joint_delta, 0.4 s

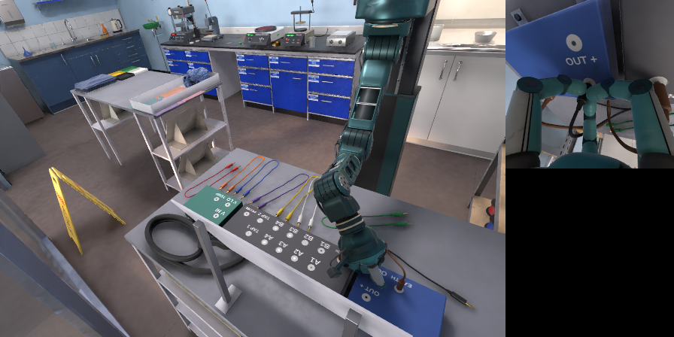R joints -7 49 57 42 -75 150, 639 195 889, -13 34 -93, -72 -68 -15, 6, tips 0 -14 137, 4 2 131, -13 8 136. Torso joints 616. Base. Camera 1043 224 1503, -59 -54 -60, -59 79 -12

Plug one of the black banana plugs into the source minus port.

R484499513444498503494t500515489i491495493m517489485 B500500500
